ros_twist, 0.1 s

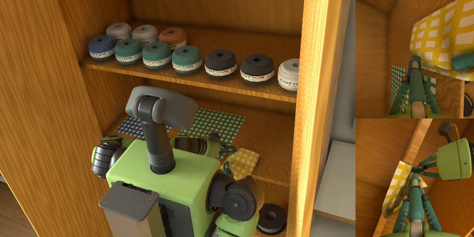R 413 -24 21, 94 34 0, -30 81 50, 4. L 498 -14 27, 65 -57 -50, -75 -41 -52, 2. Camera -535 -449 1073, 67 43 -61, 45 -88 -13

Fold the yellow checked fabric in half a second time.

right_twist: {linear: {x: 0.000, y: 0.000, z: 0.000}, angular: {x: 0.00, y: 0.00, z: 0.00}}
right_gripper: {position: 0.000}
left_twist: {linear: {x: 0.000, y: 0.000, z: 0.005}, angular: {x: -0.04, y: 0.00, z: 0.00}}
left_gripper: {position: 0.000}
